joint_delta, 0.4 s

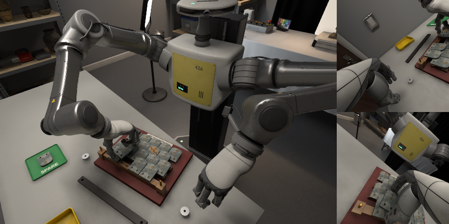R joints 118 29 -125 73 -17 86 40, 547 1 76, 7 0 -100, -100 7 -7, 68, tips 12 9 134, 25 93 135, 7 93 135, -11 44 72. L joints 128 101 -122 139 77 -51 53, 527 330 127, 0 0 -100, -97 23 0, 35, tips 14 -25 134, 25 -76 135, 7 -77 135, -11 -43 71. Torso joints 556. Base. Camera 771 408 589, -58 -50 -64, -63 78 -4

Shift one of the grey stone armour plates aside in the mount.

R494497500499498495499499t500501500i500500500m500500500r500500500 L500500500500500500500501t500500499i500500500m500500499r500500500 B500500500
